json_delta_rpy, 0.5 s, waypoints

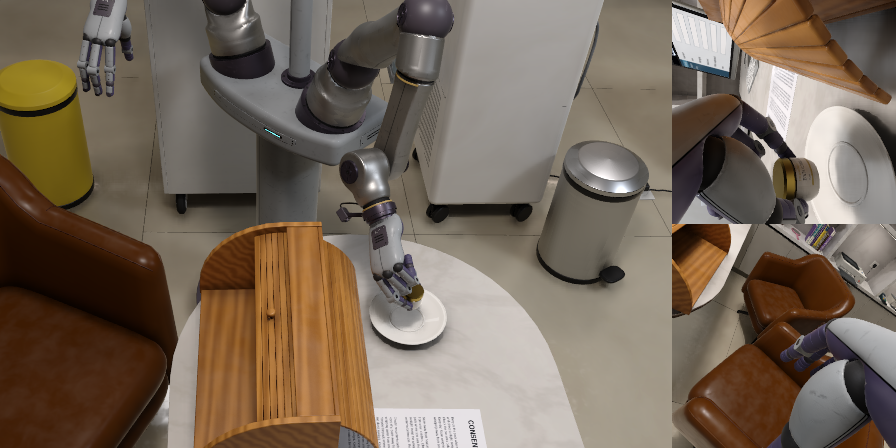R 471 -20 298, 0 0 -100, 86 51 0, 106, tips 16 -12 136, 28 115 137, 5 116 138, -18 116 134. L 331 652 77, -30 60 -74, -87 -50 -5, 13, tips 16 -24 137, 25 -76 138, 6 -32 78, -11 -28 70. Camera 1242 1202 1228, -56 -46 -68, -68 73 6

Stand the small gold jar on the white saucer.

{"right": {"position": {"x": 0.3, "y": -0.3, "z": -0.2}, "rotation": {"roll": -0.1, "pitch": 0.1, "yaw": 0.5}}, "left": {"position": {"x": 1.2, "y": 0.1, "z": -16.7}, "grip": 0.00, "thumb": {"thumb_x": 2.1, "thumb_y": -13.1, "thumb_z": -2.3}, "index": {"index_x": -1.0, "index_y": 13.7, "index_z": -3.4}, "middle": {"middle_x": 0.0, "middle_y": 0.0, "middle_z": -0.2}, "ring": {"ring_x": 0.1, "ring_y": 0.0, "ring_z": -0.2}}}
